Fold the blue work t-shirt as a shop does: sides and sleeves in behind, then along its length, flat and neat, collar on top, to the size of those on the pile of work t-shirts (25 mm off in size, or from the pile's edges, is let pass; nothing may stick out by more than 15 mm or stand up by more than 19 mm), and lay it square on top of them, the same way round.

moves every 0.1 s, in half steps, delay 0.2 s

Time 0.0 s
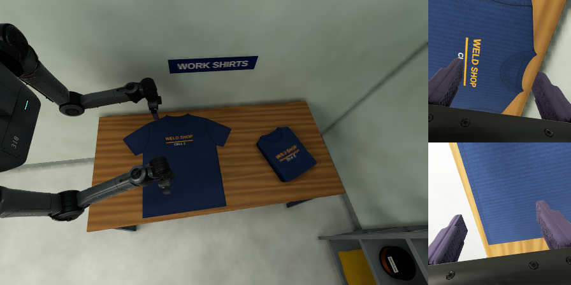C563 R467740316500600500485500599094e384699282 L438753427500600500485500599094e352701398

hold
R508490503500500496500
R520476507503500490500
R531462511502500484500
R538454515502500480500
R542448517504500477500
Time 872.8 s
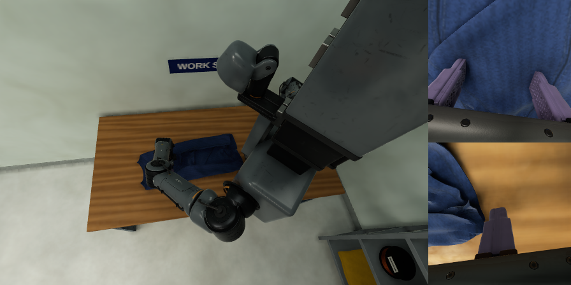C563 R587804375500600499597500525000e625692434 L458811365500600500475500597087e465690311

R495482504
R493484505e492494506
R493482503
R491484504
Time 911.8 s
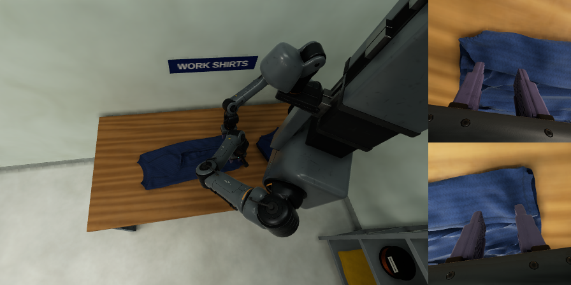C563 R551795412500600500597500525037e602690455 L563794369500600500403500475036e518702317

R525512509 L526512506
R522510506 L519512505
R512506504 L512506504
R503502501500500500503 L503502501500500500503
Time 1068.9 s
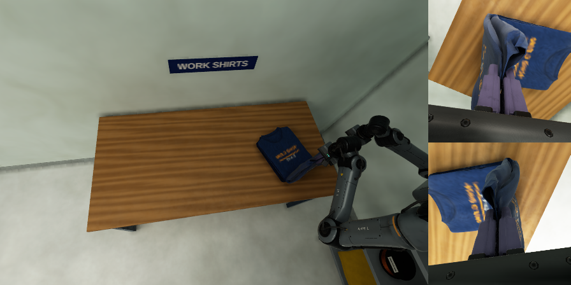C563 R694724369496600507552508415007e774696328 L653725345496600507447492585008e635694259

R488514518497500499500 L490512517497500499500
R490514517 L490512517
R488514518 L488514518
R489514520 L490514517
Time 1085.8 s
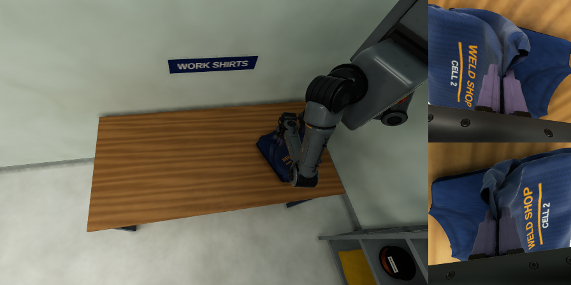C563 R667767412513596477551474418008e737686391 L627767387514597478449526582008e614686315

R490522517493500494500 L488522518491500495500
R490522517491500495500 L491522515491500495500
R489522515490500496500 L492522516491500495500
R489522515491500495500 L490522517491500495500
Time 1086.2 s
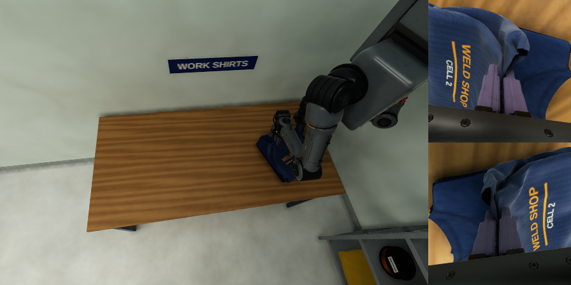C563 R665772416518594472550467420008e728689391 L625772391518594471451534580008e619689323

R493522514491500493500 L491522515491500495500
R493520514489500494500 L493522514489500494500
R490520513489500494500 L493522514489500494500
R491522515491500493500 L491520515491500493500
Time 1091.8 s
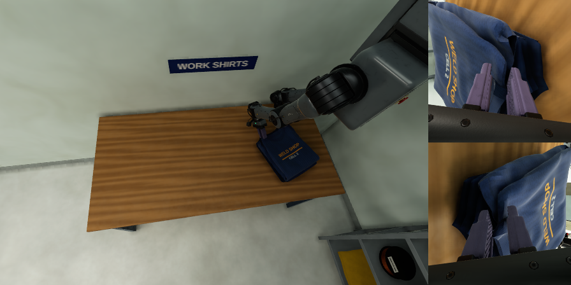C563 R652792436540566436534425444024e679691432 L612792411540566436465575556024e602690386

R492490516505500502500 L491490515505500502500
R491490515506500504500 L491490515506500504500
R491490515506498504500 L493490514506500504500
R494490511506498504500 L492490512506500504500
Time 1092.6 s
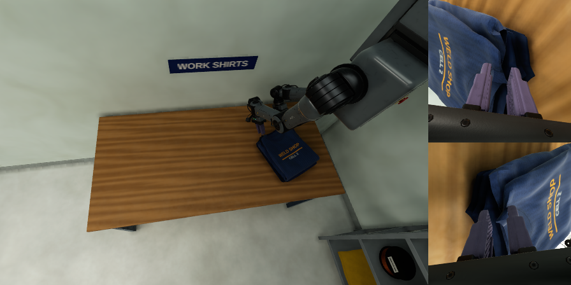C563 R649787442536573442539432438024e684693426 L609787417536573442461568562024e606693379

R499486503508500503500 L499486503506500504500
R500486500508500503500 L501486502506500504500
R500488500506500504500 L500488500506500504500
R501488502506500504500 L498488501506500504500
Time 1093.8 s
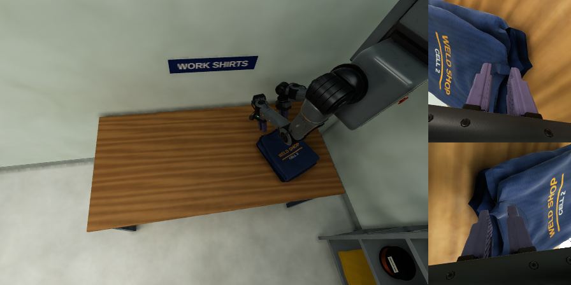C563 R648779442530583452544444430024e693695414 L608779417530583452456556570024e613695366

R502500499
hold
R502498499502500499504 L500498500502500499504
R504492498503502501500 L498492496503500501500
R507486495505502502509 L499486492505502502508
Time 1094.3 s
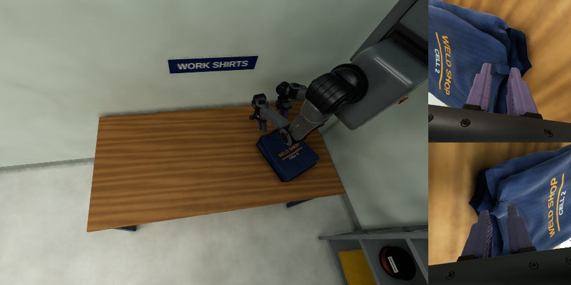C563 R648779442529583453544444430024e694695414 L608779418530583453456556570024e614695365

R510482494506500504500 L500482489506502504500
R512480493507500506505 L499478487507500506514
R513476495509502505500 L498476486509500505500
R514474492510502504505e526496468 L499474483510502504506
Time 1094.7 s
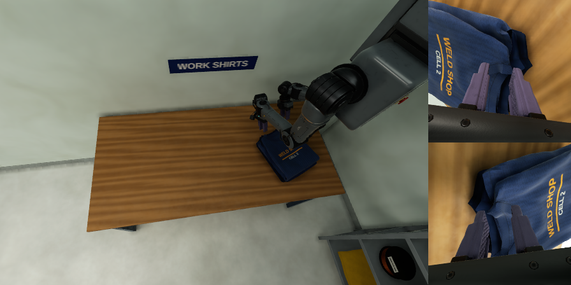C563 R650776441527586456545448427038e699695409 L608776416527586456455552573037e616695359

R516474491510502504500e527496465 L499474483510502504500
R517474489509502505507e532496467 L498472484509502507506
R519472488509500507500e538494467 L499470481509502507500
R519470488511500506505e540490466 L500468478511502506506
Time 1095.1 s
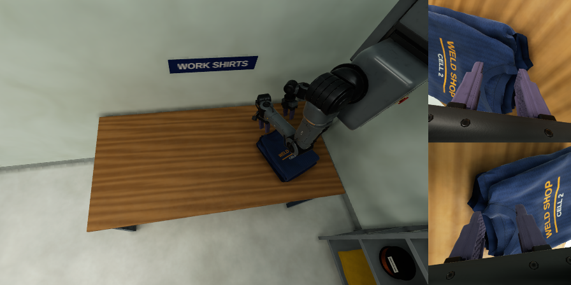C563 R653770440523590462545456423049e705694401 L608770412523590463454544577049e619695349

R523468486511502506500 L502470478511502506500
R523468486511502506506 L499468477511502506505
R523468486511502506500 L500468474511500506500
R524466484511500506505 L502466473511500506505
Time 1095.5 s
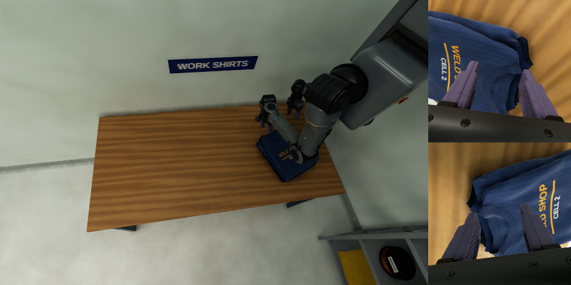C563 R658763437518594470547465419060e715692394 L608763408518594470453535581061e622692338

R525466483509500505500 L503466471509500505500e514484455
R525466483509500505506 L505466470509500505506e515482457
R525466481509500505500 L503468471509500505500e509482453
R526468479509500505504 L504468468509500505505
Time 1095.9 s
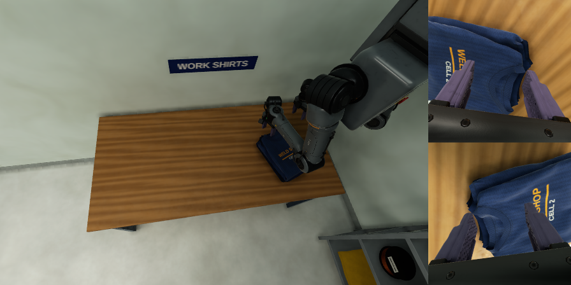C563 R663755434513597477548474416071e725688388 L608755402513597478452526584071e625689328

R527468480509500505500 L503466466508500503500
R528468480508500503505 L505468465508500503504
R528468480508500503500 L506468467507500506500
R528470480509500505504 L503470466507500506504
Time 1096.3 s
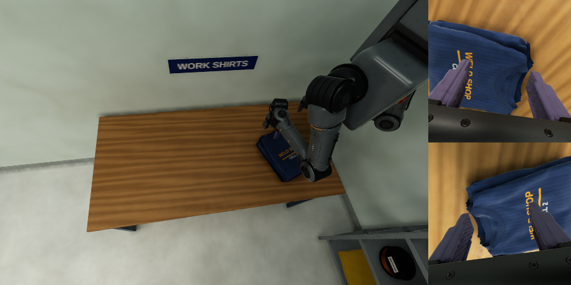C563 R669748429509598484549482415081e737683384 L609747394510598484451518585081e626684316

R527470480509500505500 L503470466508500503500
R526470479506500504503 L505472465508500503503
R526472479506500504500 L504472468509500505500
R524474479506500504503 L502474467506500504503
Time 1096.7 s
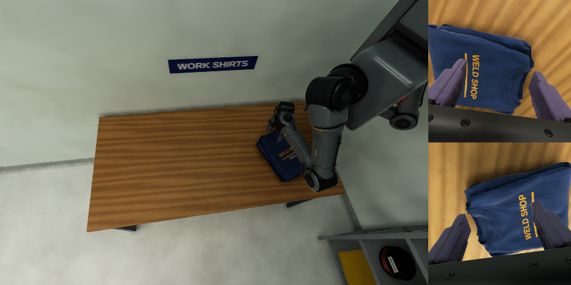C563 R675741425506599491549489414088e750676384 L610741387506599490450512586088e623677304

R525474481506500504500 L504476468505500502500
R523476482506500504500 L506478472506500504500
R520480481506500504500 L504480472506500504500
R517482484505500502500 L501482476505500502500
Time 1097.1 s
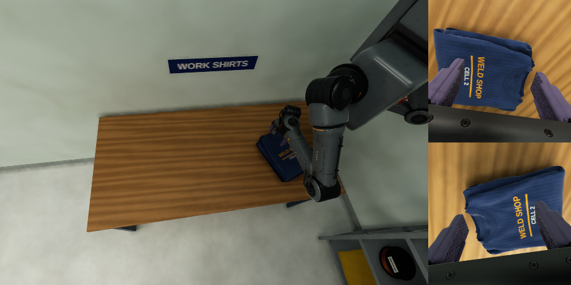C563 R681735420503600495549495413091e763668391 L611735380503600495450506586091e614670294

R513490490503500501500 L503490486e501484487
R503496497 L500496496e541498505
L502500499500500500500e560504514
Le562506520
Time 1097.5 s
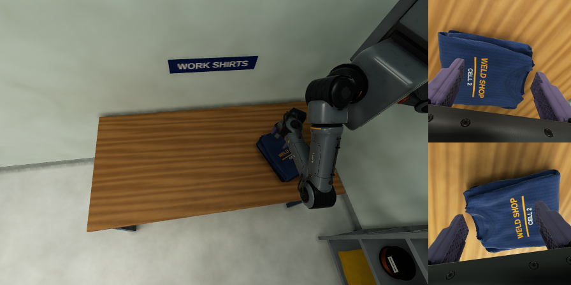C563 R684732417501600499549498413091e770665401 L611732376501600499450502587091e613666290

Le563506522
Le557506524
Re492502480
Re479504454
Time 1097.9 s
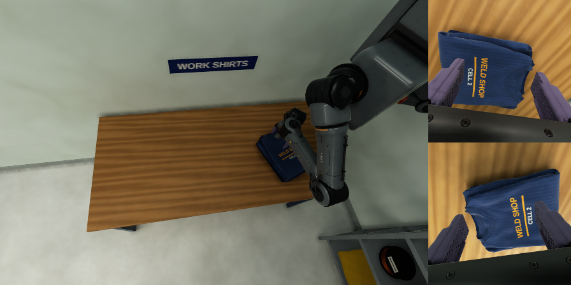C563 R684732418501600498549498413091e770665400 L612732376501600499450502587091e626667295

Re471506440
Re465506441
Re461506442
Re457506442
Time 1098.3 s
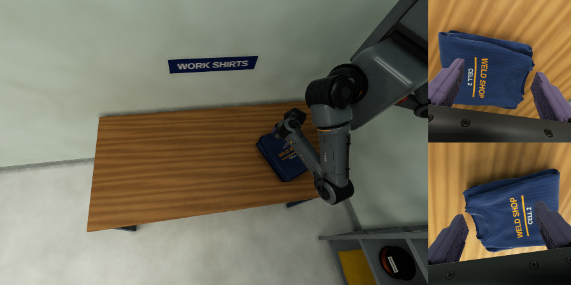C563 R684732417501600498550498413091e764666388 L612732376501600499450502587091e627668295

Re451508444
Re448508446
R501498497500500500503e438508443 L498496501503500501503e535502518
R508492493503500501500e424504436 L499490492e592502551
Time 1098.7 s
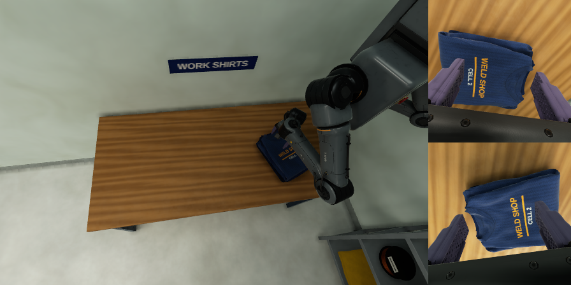C563 R684732417501600498550498413091e755667376 L612732376501600498450502587091e627668295

R513490490e430502446 L504490483501500502500e600498560
R510496494e460500471 L505496487e556498537
Re485500489 L500500496e519500514
Le506500504
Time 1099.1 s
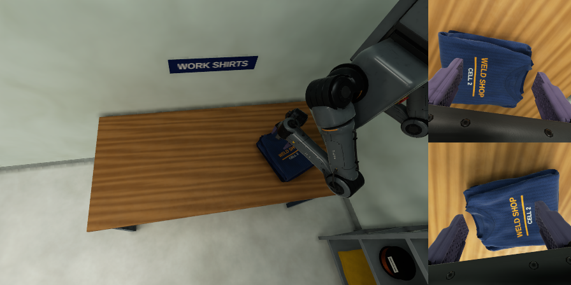C563 R686730416500600500549500413094e742667366 L612730374500600500450500587094e642667304

hold
hold
hold
hold
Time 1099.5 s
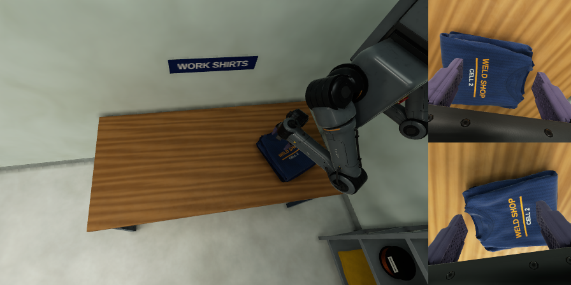C563 R686730416500600500550500413094e741667365 L612730374500600500450500587094e643667305

R500508504 L496510502
R501518508e529516538 L493520503e460516486
R500524511e548520558 L489524505e436518476
R503526512e553520571 L491526504502500499500e422520474
R500530511501500502500e555522586 L489530505e406522476
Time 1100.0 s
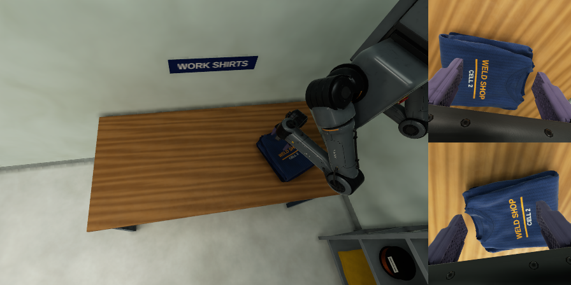C563 R686733417500600500550500413094e747670372 L611733374500600500450500587094e635670302

R499534513e556522605 L488534507500500500497e390520478
R499536513e557516628 L488536507e369518487
R498538512500498500496e555508661 L490538506502500499496e343512497
R496540512e543498694 L490540506502500499506e323500510
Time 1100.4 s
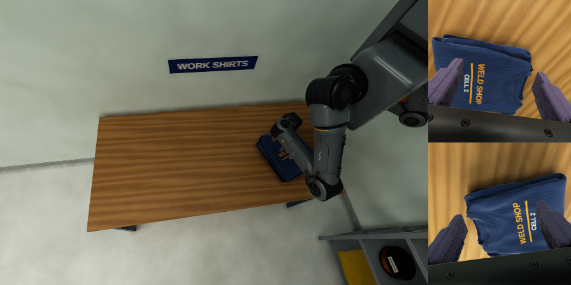C563 R686740420500600500549500413094e759674396 L609740375500600500450500587094e611674298

R501542513498500501495e527482697 L489544505e330488522
R505544513498500501506e512470657 L489546505e354480534
R505546511e502472605 L491546504e391480536
R499546509e497482566 L493544503e425486533
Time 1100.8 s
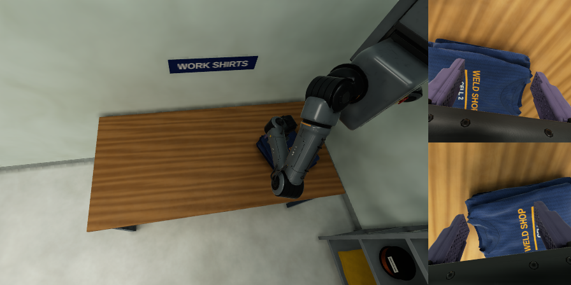C563 R686749423500600501550501413089e765672434 L606749376499600500450500587090e575673302

R497546508e493490542 L495546504501500497496e451492529
R498546505e492496527 L498546505
R498544505500500500496e488502518 L499546507
R498544505e488506513 L499546507
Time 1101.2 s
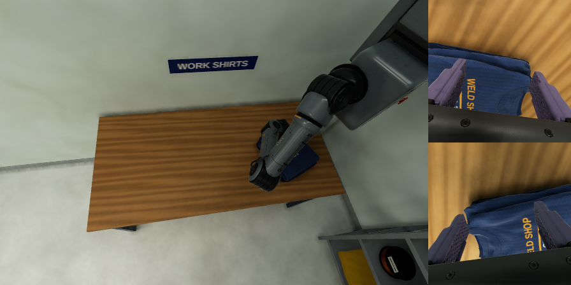C563 R686760425500600501550500413089e763670445 L604760377500600500450500587086e563671308

R496544506499500503495e488508507 L499544507
R497544503499500503505 L500544504
R496544502 L500544504500500500497
R495542504 L500542504
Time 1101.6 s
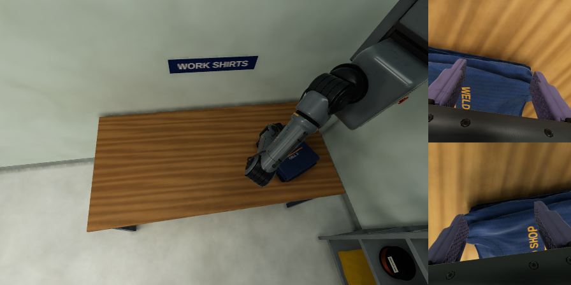C563 R686770426500600500550500413085e760671446 L604770379500600500450500587086e562674313

R495540504 L500540506500500500496
R496538502 L502536504500500500506
R496536502500500500497 L501534502
R496532500500500500507 L502534504
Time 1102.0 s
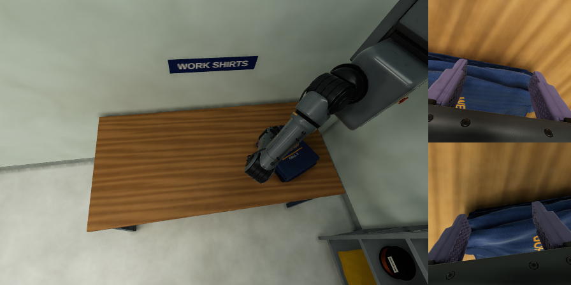C563 R685779426500600500550500413084e757675446 L604779380500600500450500587082e563677316

R497530499 L500530504
R496528500 L501526502
R496522502 L501522502500500500503
R498512501 L499514503
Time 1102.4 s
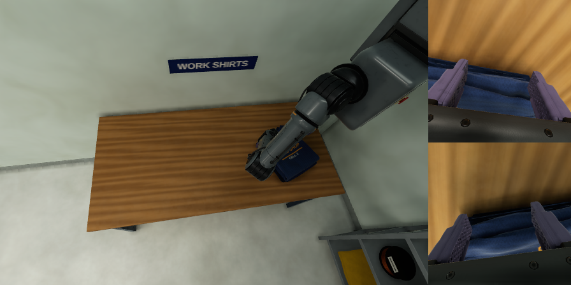C563 R684786427500600500550500413081e753678445 L604786380500600500450500587082e565679319

L500504500500500500495
hold
hold
L500500500500500500505
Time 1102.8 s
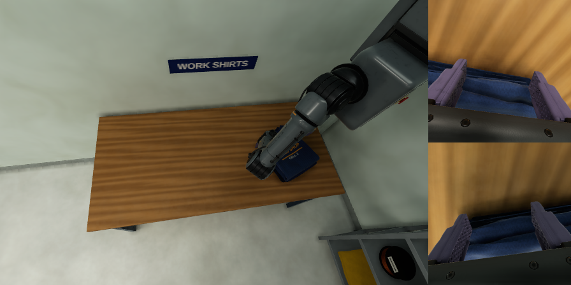C563 R684789427500600500550500413081e752678445 L604789380500600500450500587085e565680320

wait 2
R500502500
R500504500 L501504502
R497506499 L501506502
R498506501 L503506501
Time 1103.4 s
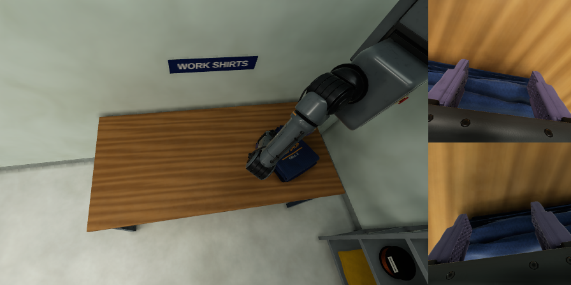C563 R684789427500600500550500413081e752678445 L604789380500600500450500587080e565680320

R500508500 L503506501
R500508500 L503508501
R499508498 L503508501
R497508497 L503510501
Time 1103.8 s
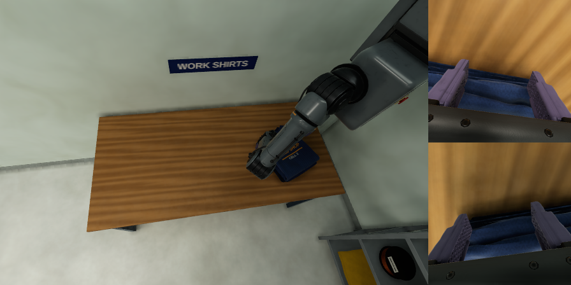C563 R683791427500600500550500413081e751679444 L604791381500600500450500587080e566681321

R497510497 L503510503
R495510498 L503508503
R495508498 L503508503
R497508497 L503508503
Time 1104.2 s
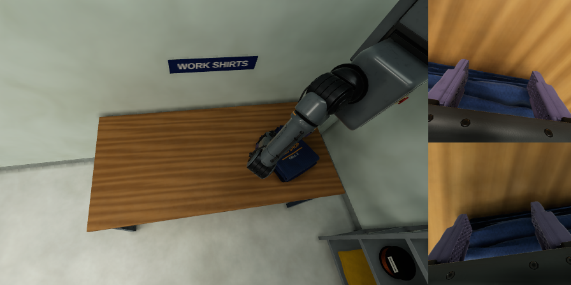C563 R683793426500600500550500413081e750680444 L605793381500600500450500587080e567682322

R497510497 L505508502
R495510498 L505508502
R494508496 L506508504
R494508496 L506508504
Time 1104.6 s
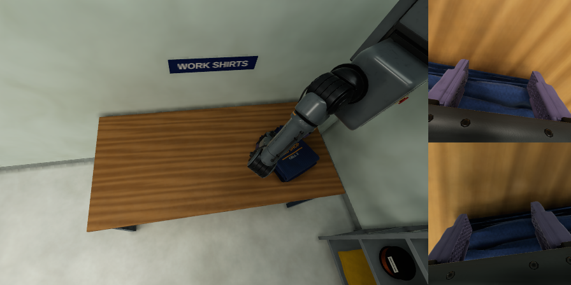C563 R682795426500600500550500413081e748682443 L606794382500600500450500587080e568683323

R494508496 L508508503
R491506495 L509506505
R491504495 L509504505
R490504496 L509504505
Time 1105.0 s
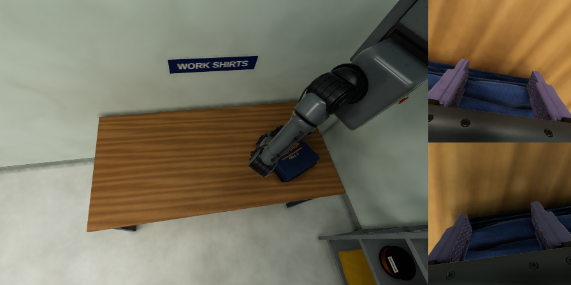C563 R680796425500600500550500413081e746683442 L608796383500600500450500587080e570684325

R490502496502500499497 L509502505
R491502495 L509502505
R491502495 L510502504
R490500496498500501496 L511500506
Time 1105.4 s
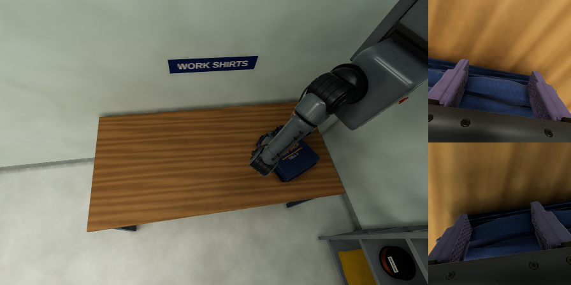C563 R678797423500600501550501413081e744684442 L609797384500600500450500587080e571685326

R490500496498500501509 L509500505
R491500495 L509500505
R491500495 L509500505
R489500494500500500500 L509500505
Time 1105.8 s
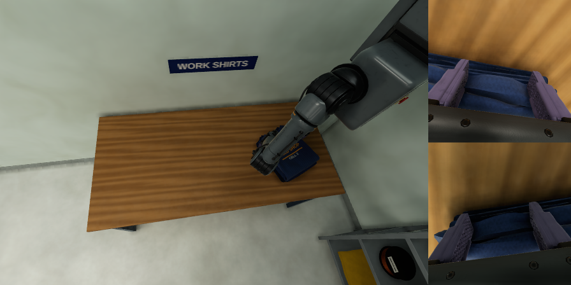C563 R676797422500600500550500413077e743685441 L611797385500600500450500587080e572686327

R489502494 L506500504
R491502495 L506500504
R494500496 L508500503
R494500496 L505500502
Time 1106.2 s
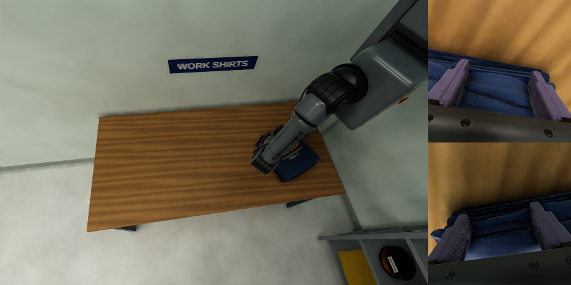C563 R674797421500600500550500414080e742686440 L613797386500600500450500587080e573686328

R495500498 L505502502
hold
L501500502
hold
